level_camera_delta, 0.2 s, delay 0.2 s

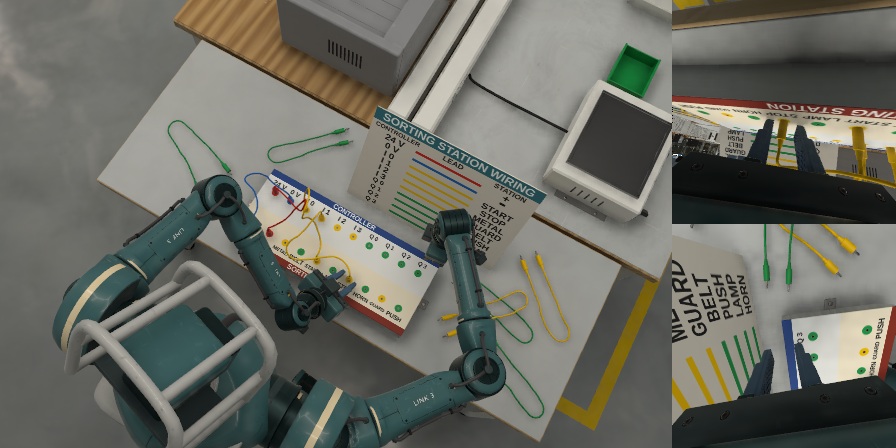R 247 1385 349, 0 100 0, -42 0 -91, 30. L 34 1441 284, 56 66 50, -65 -1 76, 30. Base. Camera 1511, 1 96 28, 100 -1 0

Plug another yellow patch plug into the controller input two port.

R500500500 L492488493500501501504 B500500500
